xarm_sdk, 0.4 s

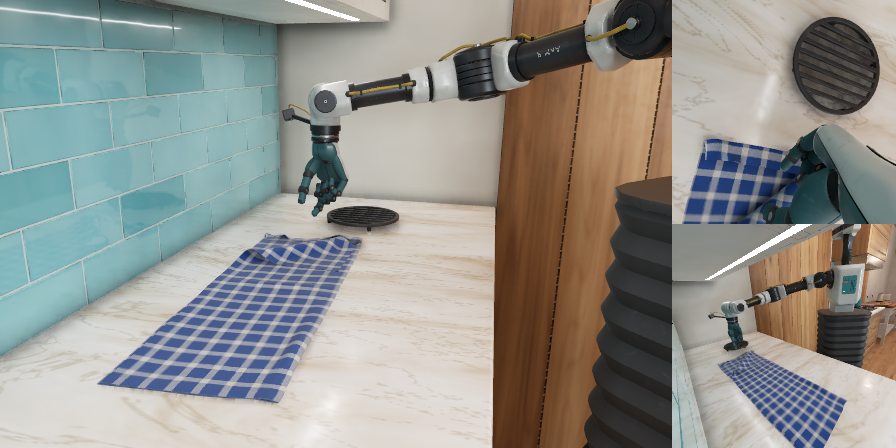R 299 -725 86, 58 27 -77, -70 -31 -64, 25, tips 15 19 125, 15 75 125, 6 43 74, -10 40 66, -21 39 60. Camera 825 321 376, -47 -84 -27, -87 49 0
arm.set_servo_cartesian([299.2, -724.6, 86.3, -140.4, 0.8, -65.5])
arm.set_gripper_position(225)
arm.move_thumb(14.9, 18.8, 124.6)
arm.move_index(15.3, 75.2, 125.3)
arm.move_middle(6.4, 43.3, 74.4)
arm.move_ring(-9.9, 40.3, 66.1)
arm.move_little(-21.3, 39.3, 59.7)

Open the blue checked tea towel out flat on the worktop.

arm.set_servo_cartesian([306.3, -689.8, 86.8, -152.4, 1.7, -52.7])
arm.set_gripper_position(227)
arm.move_thumb(15.0, 18.6, 124.7)
arm.move_middle(6.3, 43.3, 73.7)
arm.move_ring(-9.9, 40.3, 66.6)
arm.move_little(-21.1, 39.3, 59.9)
